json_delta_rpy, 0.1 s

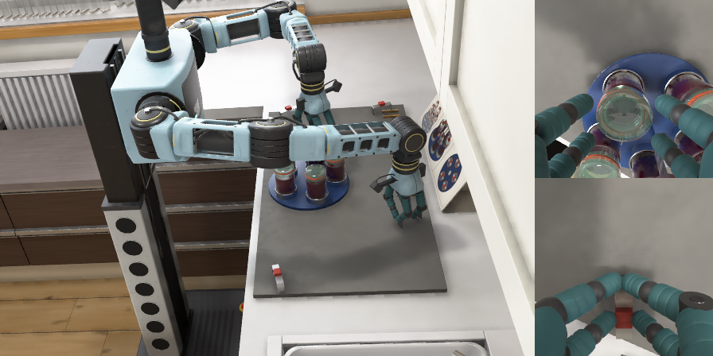R 625 -234 51, 0 0 -100, -50 86 0, 0, tips 19 -8 129, 19 6 128, -19 14 131, -19 -14 131. L 420 13 127, 0 0 -100, 61 -79 0, 48, tips 19 32 131, 19 -32 131, -19 -33 131, -19 32 131. Base. Camera 456 -1433 1064, -10 80 -59, 99 5 -9

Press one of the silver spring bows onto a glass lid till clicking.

{"right": {"position": {"x": -2.6, "y": 1.0, "z": 8.1}, "rotation": {"roll": 0.0, "pitch": 0.0, "yaw": 1.0}}, "left": {"position": {"x": -5.8, "y": 16.8, "z": 2.1}, "rotation": {"roll": 0.0, "pitch": -0.1, "yaw": -0.5}, "grip": 0.35, "thumb": {"thumb_x": 0.0, "thumb_y": -6.2, "thumb_z": 0.0}, "index": {"index_x": 0.0, "index_y": 7.0, "index_z": 0.0}, "middle": {"middle_x": 0.0, "middle_y": 5.6, "middle_z": 0.0}, "ring": {"ring_x": 0.0, "ring_y": -6.3, "ring_z": 0.0}}}
